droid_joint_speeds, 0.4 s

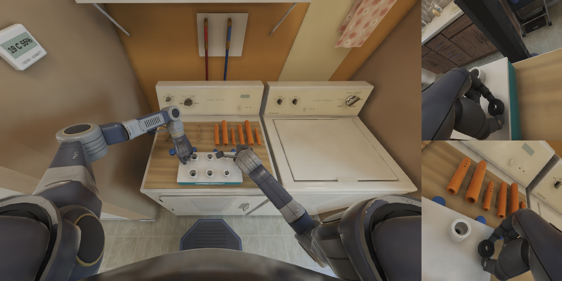R joints 71 20 -105 108 -10 -78 51, 434 -135 990, 1 1 -100, 98 -20 1, 13, tips 13 28 124, 15 66 125, 7 45 63, -10 43 56, -22 42 51. L joints 27 70 -102 59 110 -90 -126, 435 137 989, 0 -1 -100, 91 41 0, 13, tips 16 -28 124, 15 -67 125, 7 -45 62, -10 -42 56, -22 -42 51. Torso joints 776. Base. Head 0 55. Camera 106 -2 1626, 57 0 -82, 0 -100 0

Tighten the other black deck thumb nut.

[-0.04, -0.01, 0.05, 0.01, 0.00, -0.02, -0.02, 1.00, -0.014, -0.023, 0.007, -0.003, 0.019, 0.006, 0.000, 0.000, 0.000, 0.000, 0.000, 0.000, 0.000, 0.000, 0.000, 0.01, 0.01, 0.00, 0.02, 0.00, -0.01, 0.01, 1.00, 0.004, 0.019, 0.007, -0.002, -0.018, 0.006, 0.000, 0.000, 0.000, 0.000, 0.000, 0.000, 0.000, 0.000, 0.000, 0.000, 0.000, 0.000, 0.000, 0.00, 0.00]
